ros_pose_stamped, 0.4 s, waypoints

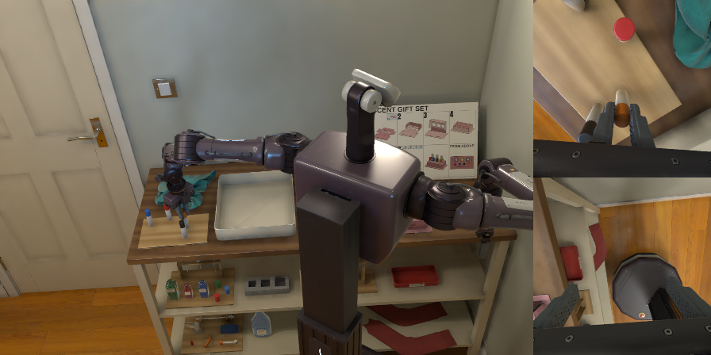R 359 -256 145, 0 0 -100, -81 -58 0, 110. L 18 709 79, 0 0 -100, 100 -7 0, 17. Base. Camera -945 -507 1440, 60 50 -63, 58 -81 -9
right_pose: {position: {x: 0.3587, y: -0.2559, z: 0.1448}, orientation: {x: -0.889, y: 0.457, z: -0.001, w: 0.002}}
right_gripper: {position: 0.1098}
left_pose: {position: {x: 0.0182, y: 0.7089, z: 0.0795}, orientation: {x: 0.730, y: 0.683, z: -0.002, w: 0.000}}
left_gripper: {position: 0.0174}
base: {forward: 0.0000, left: 0.0000, turn_left: 0.000}

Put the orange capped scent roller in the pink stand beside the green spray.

right_pose: {position: {x: 0.3584, y: -0.2564, z: 0.1449}, orientation: {x: -0.889, y: 0.457, z: -0.001, w: 0.003}}
left_pose: {position: {x: 0.0448, y: 0.6861, z: 0.1471}, orientation: {x: 0.751, y: 0.660, z: -0.001, w: -0.001}}
left_gripper: {position: 0.0095}
base: {forward: 0.0000, left: 0.0001, turn_left: 0.000}
